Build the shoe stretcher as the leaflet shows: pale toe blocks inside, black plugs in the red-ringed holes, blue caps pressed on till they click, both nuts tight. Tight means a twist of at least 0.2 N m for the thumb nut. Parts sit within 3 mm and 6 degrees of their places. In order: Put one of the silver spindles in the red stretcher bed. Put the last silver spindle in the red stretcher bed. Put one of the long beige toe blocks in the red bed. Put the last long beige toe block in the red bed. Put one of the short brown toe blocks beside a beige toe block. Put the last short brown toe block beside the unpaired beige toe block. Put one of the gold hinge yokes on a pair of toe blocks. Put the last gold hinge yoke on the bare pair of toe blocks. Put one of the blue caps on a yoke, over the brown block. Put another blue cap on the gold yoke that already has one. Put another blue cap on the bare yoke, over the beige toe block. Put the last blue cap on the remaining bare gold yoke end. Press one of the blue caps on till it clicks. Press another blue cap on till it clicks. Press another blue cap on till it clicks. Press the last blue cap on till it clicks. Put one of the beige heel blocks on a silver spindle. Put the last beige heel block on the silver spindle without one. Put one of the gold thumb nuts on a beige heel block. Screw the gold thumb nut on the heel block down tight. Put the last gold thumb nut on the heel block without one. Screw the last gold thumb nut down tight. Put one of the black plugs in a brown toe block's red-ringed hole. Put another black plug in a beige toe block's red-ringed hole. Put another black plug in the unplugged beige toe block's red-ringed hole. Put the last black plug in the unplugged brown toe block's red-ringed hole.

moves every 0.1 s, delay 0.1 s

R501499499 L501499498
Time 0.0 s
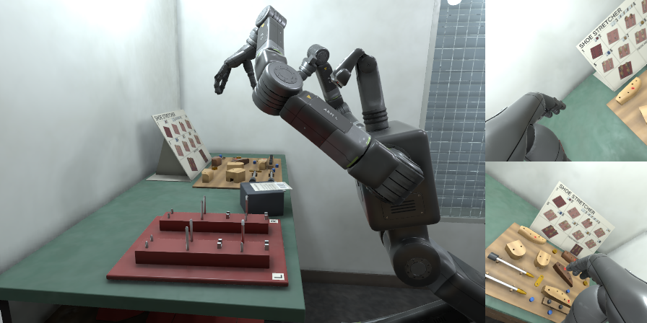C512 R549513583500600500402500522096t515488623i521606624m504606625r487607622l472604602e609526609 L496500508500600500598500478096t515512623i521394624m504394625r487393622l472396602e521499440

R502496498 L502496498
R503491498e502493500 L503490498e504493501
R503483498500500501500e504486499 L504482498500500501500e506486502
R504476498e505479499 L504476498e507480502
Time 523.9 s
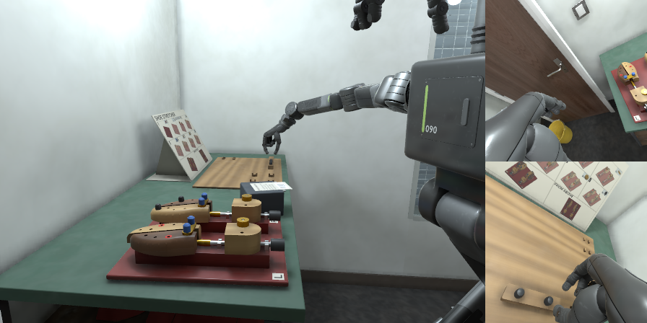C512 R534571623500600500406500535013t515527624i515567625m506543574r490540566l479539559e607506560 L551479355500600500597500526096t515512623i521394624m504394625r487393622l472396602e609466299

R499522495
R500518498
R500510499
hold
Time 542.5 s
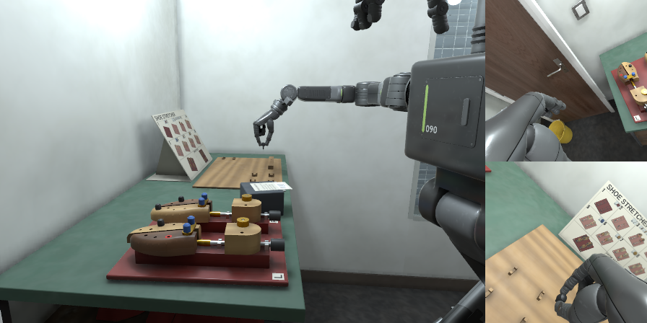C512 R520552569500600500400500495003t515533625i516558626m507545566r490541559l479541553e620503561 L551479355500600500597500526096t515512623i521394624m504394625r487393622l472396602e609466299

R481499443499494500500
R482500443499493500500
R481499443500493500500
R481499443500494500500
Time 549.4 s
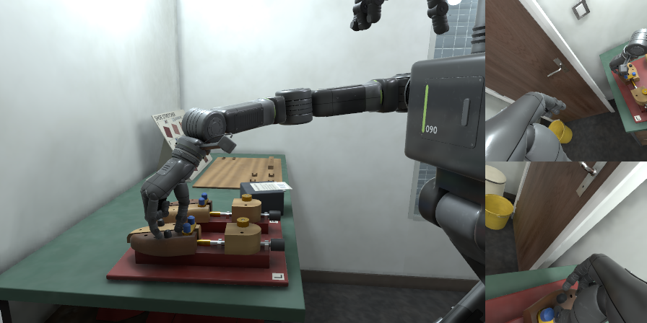C512 R465566394501600499425500433016t515524624i515567626m507544570r490541562l478540557e536510467 L551479355500600500597500526096t515512623i521394624m504394625r487393622l472396602e608466299

R501480500r500500502
R501464501500500500500t500502501m500500502e498479502
R502452502t500505500r500500502l501500501e498473503
R504448509m500500501r500499501e498472512
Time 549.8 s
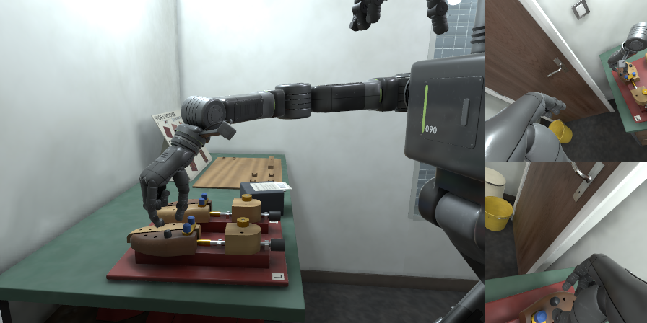C512 R465558394502600499425501434017t515523625i515567626m506543573r490541565l478540558e535506468 L551479355500600500597500526096t515512623i521394624m504394625r487393622l472396602e608466299

R509452519r500499501e498475526
R513463532l500499501e499480541
R518476542e501486551
R521489548e505492556
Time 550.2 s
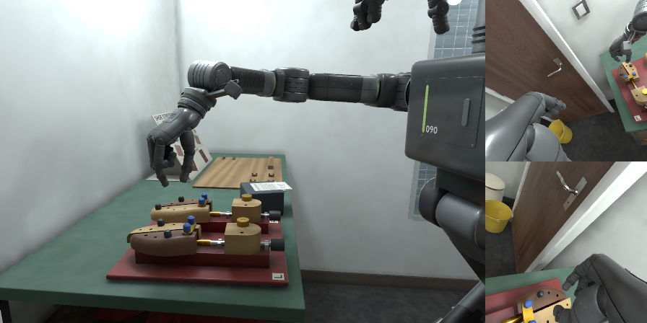C512 R468541402501600499425500434013t515527624i515567625m506543574r490540566l479539559e534496478 L551479355500600500597500526096t515512623i521394624m504394625r487393622l472396602e608466299

R522496550
R523498550
R523500549
R520500545
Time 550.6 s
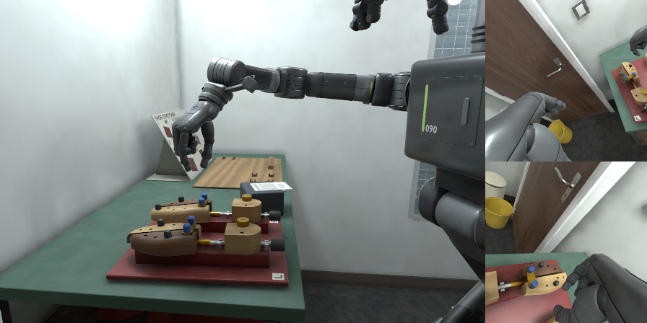C512 R476539421501600499425500434013t515527624i515567625m506543574r490540566l478539560e537494500 L551479355500600500597500526096t515512623i521394624m504394625r487393622l472396602e609465299

R516500536
R511500524
R506499511
hold
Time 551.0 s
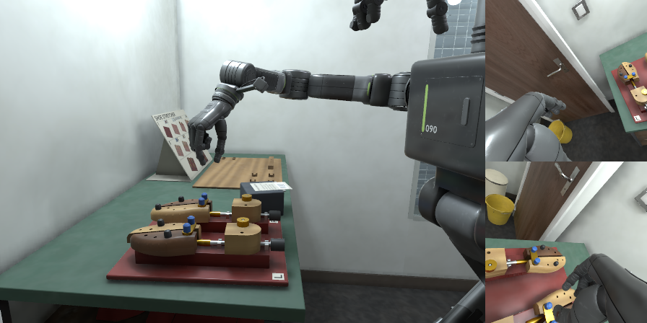C512 R482539434501600499425500434013t515527624i515567625m506543574r490540566l478539560e543495515 L551479355500600500597500526096t515512623i521394624m504394625r487393622l472396602e609466299

hold
hold
R501499501
hold
hold
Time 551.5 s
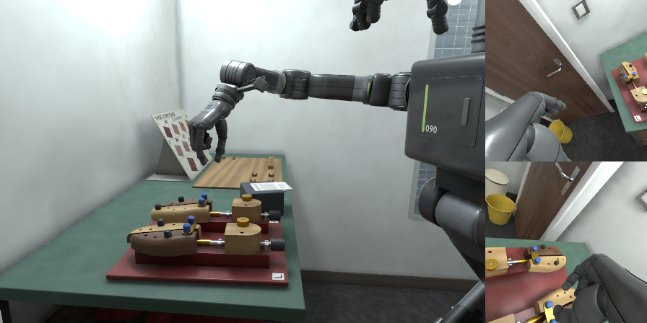C512 R482539434502600499425501433013t515527624i515567625m506543574r490540566l478539560e543495516 L551479355500600500597500526096t515512623i521394624m504394625r487393622l472396602e609466299

hold
hold
hold
hold
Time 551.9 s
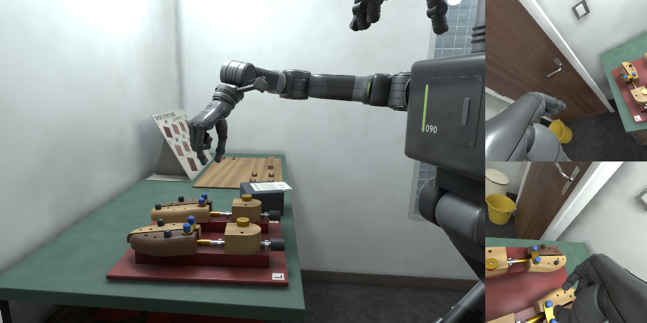C512 R482539434502600499425501433013t515527624i515567625m506543574r490540566l478539560e543495516 L551479355500600500597500526096t515512623i521394624m504394625r487393622l472396602e609465299

hold
hold
hold
hold
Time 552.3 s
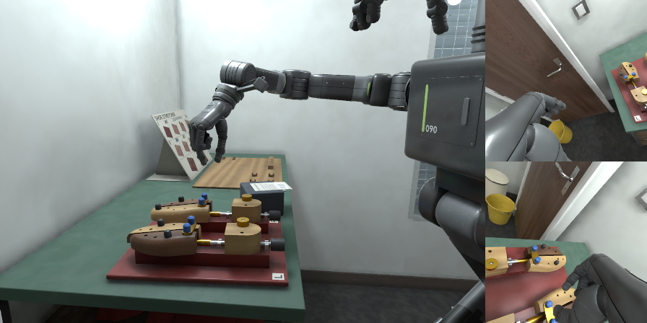C512 R482539434502600499425501433013t515527624i515567625m506543574r490540566l478539560e543495516 L551479355500600500597500526096t515512623i521394624m504394625r487393622l472396602e609465299

done
